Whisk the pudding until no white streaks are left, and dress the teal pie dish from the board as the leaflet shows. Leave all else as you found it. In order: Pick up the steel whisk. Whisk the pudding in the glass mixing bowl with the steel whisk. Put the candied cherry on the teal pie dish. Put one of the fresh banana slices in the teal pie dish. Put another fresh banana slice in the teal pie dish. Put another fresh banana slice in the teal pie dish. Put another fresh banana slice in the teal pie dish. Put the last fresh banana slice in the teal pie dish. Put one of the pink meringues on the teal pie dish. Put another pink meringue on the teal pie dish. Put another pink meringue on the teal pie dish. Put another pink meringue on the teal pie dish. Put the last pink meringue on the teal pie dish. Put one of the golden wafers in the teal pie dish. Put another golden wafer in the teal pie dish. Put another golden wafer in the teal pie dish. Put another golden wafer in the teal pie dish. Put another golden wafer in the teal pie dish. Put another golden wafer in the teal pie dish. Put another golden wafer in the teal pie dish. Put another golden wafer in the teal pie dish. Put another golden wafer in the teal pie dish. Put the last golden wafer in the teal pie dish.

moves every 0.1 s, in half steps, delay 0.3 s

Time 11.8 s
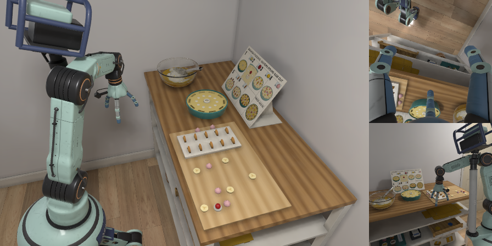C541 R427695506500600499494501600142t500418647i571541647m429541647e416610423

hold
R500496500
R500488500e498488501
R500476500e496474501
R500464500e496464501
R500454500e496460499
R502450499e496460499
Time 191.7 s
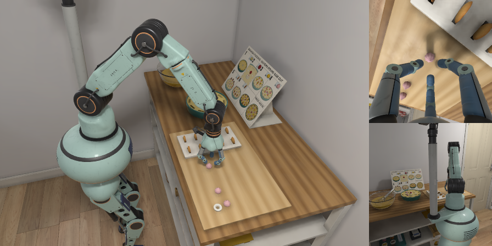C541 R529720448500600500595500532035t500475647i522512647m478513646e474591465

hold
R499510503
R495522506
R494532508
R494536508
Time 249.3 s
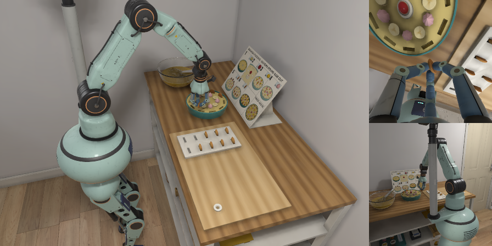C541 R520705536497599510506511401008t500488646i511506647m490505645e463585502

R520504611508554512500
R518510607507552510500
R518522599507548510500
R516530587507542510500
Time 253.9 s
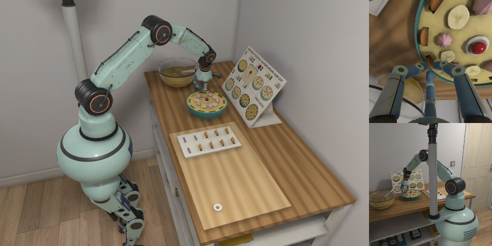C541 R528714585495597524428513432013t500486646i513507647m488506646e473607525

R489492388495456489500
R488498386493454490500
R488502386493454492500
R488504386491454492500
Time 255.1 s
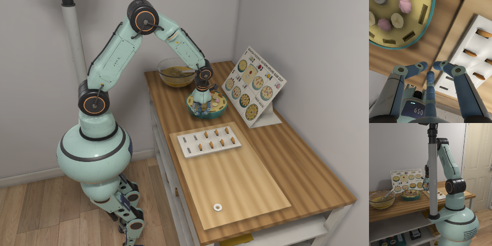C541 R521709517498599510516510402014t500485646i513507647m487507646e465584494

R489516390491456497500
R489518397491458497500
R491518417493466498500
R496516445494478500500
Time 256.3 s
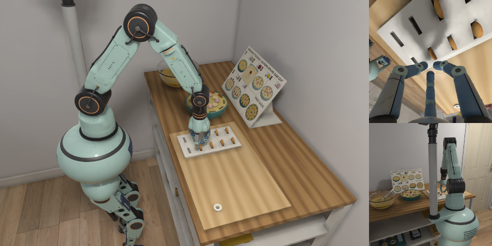C541 R517716472500600500571500429014t500485646i513507647m487507646e466583477

R505540511497500499500
R504532505
R503518501
R500508500
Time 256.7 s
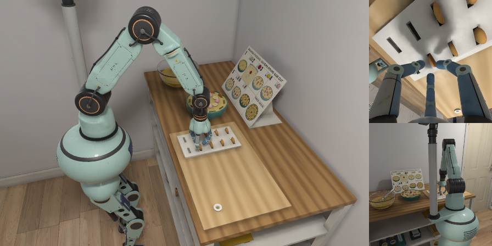C541 R518721475500600500571500429027t500478646i519511646m482511646e469585478

hold
hold
hold
R501500502502500499500t500505500i497498500m503498500
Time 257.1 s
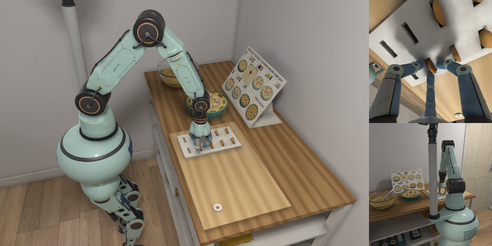C541 R519725475500600499571499429028t500478646i519511646m481511646e472588479

hold
R500500500501500502500t500505500i497498500m503498500
Rt500505500i497498500m503498500
Rt500505500i497498500m503498500
Rt500505500i497498500m503498500
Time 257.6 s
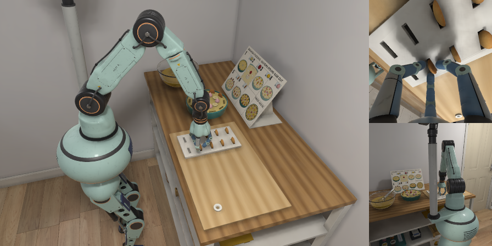C541 R519725475501600500571499429023t500482646i517510646m483510646e472588478

Rt500505500i496498500m504498500
Rt500505500i496498500m504498500
Rt500499500i501500500m504498500
Ri501500500m504497500
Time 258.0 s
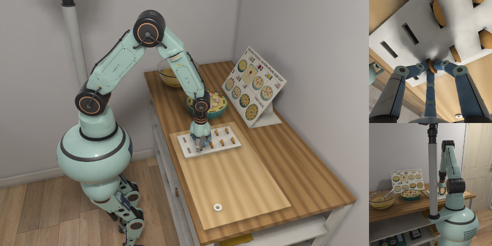C541 R519725475500600500571500429014t500487646i514508646m486508646e473588478

Rt500504498i496497498m503498498
Rt500508497i491495496m506497496
hold
Ri492495496
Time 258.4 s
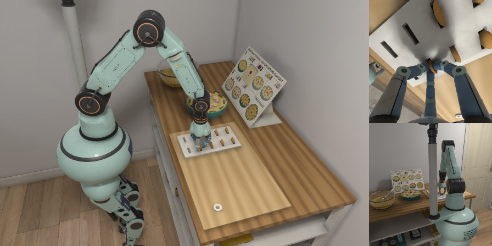C541 R519725475500600500571500429011t500488647i514508647m490506647e473588478

hold
hold
R502492499m504499498
R501482502
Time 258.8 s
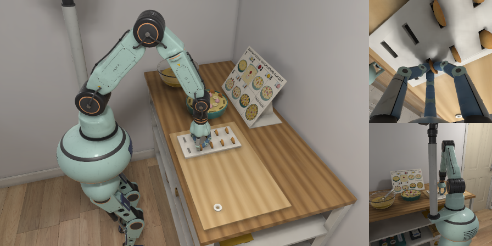C541 R519725475500600500571500429006t500491646i513508647m492504645e473588478

R499464509500502500500
R498452520500506500500
R498446547500512500500i492494496m504500499
R498446576500518500500
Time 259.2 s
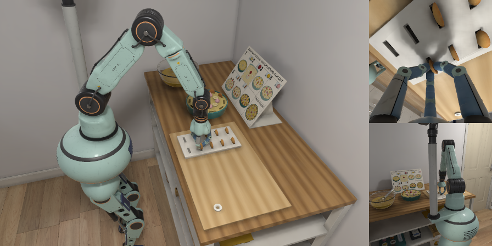C541 R519722476500600500570500429006t500491646i513508647m492504645e471587479

R497456597500526500500t500504498i493494496m503501499
R497468612500530500500i492493496m504501498
R497480618502530499500
R497486618501532497500
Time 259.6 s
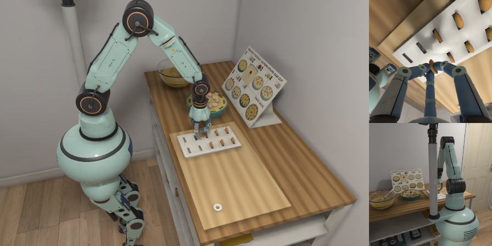C541 R518710488500600499562499422006t500492646i513508647m492504645e463581483

R495490621501532497500m504501499
R494492623502532499500
R496494623502532499500
R496496623502534499500
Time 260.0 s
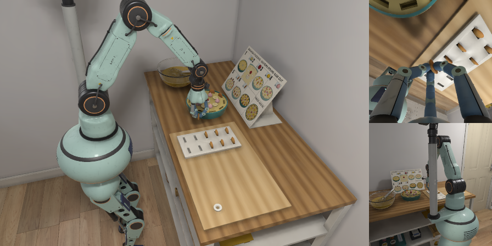C541 R517706513502600498542498409006t500492646i513508647m492505645e459580494

R495496621502532499500
R495498621502532499500
R495502621502532499500
R497508618501532497500
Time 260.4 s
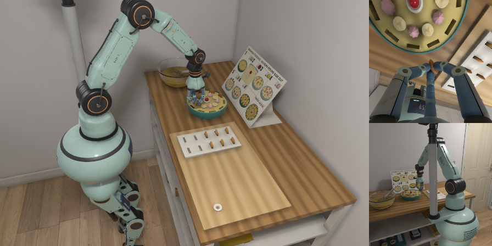C541 R516705540502600498518498402006t500492646i513508647m492505645e459583506

R496520610501530497500
R497530599502526499500
R498530570502518499500
R498526542502512499500i491493495
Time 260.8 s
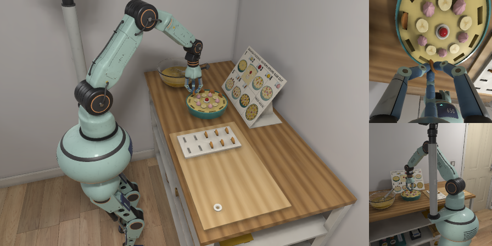C541 R514706567503600497494497400006t500492646i513508647m492505645e461590519

R499514517i492494495m503501499
Rt500503499i493495496m501501500
R500500500502500499500
Rm502501499
